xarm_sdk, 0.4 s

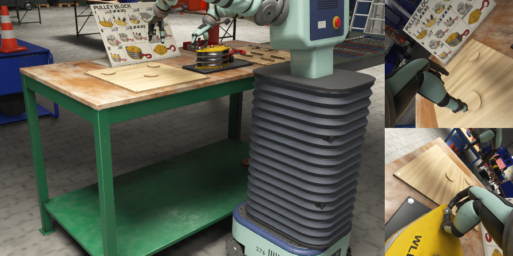R 437 171 940, 0 0 -100, 21 98 0, 5, tips 12 29 91, 15 53 92, 6 38 53. L 453 392 1003, -1 0 -100, -100 0 1, 48, tips 13 2 105, 12 -81 106, 5 -37 62. Base. Camera -871 1376 1248, 70 -62 -35, -66 -75 1
right.set_servo_cartesian([436.5, 171.5, 940.1, 179.8, 0.1, 167.8])
right.set_gripper_position(47)
right.move_thumb(12.3, 28.6, 91.0)
right.move_index(15.4, 53.3, 91.9)
right.move_middle(5.6, 38.0, 52.6)
left.set_servo_cartesian([453.0, 391.7, 1003.1, 179.7, -0.1, -90.2])
left.set_gripper_position(510)
left.move_thumb(12.6, 2.4, 104.7)
left.move_index(12.1, -80.6, 105.6)
left.move_middle(5.3, -36.7, 62.2)
base.move(0.0, 0.0, 0.0)

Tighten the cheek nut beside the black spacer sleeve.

right.set_servo_cartesian([437.2, 171.4, 940.4, 179.9, 0.0, 162.8])
right.set_gripper_position(0)
right.move_thumb(19.7, 56.7, 67.6)
right.move_index(21.8, 25.9, 69.0)
right.move_middle(5.6, 38.0, 52.5)
left.set_servo_cartesian([453.1, 391.4, 1003.2, 179.7, -0.1, -90.2])
left.set_gripper_position(508)
left.move_thumb(12.5, 2.3, 104.6)
left.move_index(12.2, -80.7, 105.6)
left.move_middle(5.3, -36.7, 62.3)
base.move(0.1, 0.0, 0.0)
